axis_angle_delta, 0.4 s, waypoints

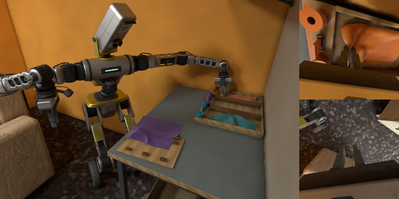R 365 -331 908, 0 0 -100, 97 -25 0, 22. L 291 753 777, 12 7 -99, 83 55 14, 9. Base. Camera 1117 -282 1321, -80 42 -44, 47 88 -1

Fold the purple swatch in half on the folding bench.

left position: 5.8 -0.4 13.8; rotation: 0.57 -0.82 0.00 9.5; gripper: 3.5
base: 0.0 0.0 0.0
